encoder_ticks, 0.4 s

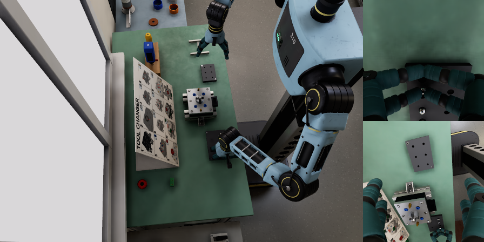R joints 10 74 -43 135 58 -72 -113, 301 -234 1030, 3 13 -99, -98 20 0, 112, tips 19 -66 131, 19 66 131, -19 66 131, -19 -66 131. L joints 12 46 -64 103 -148 68 57, 291 196 847, 0 0 -100, 100 0 0, 0, tips 19 5 107, 19 -5 108, -19 -9 110, -19 9 110. Torso joints 918. Base. Camera 482 577 2106, -1 -41 -91, -100 8 -2
2160,2894,1560,3588,2712,1223,759,112,19,-66,131,19,66,131,-19,66,131,-19,-66,131,2186,2570,1316,3218,366,2818,2692,0,19,5,107,19,-5,108,-19,-9,110,-19,9,110,918,0,0,2048

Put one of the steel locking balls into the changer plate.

2160,2894,1560,3588,2712,1223,759,112,19,-67,131,19,66,131,-19,66,131,-19,-66,131,2185,2568,1315,3213,365,2815,2691,8,19,14,109,19,-13,109,-19,-13,109,-19,13,108,918,0,0,2048
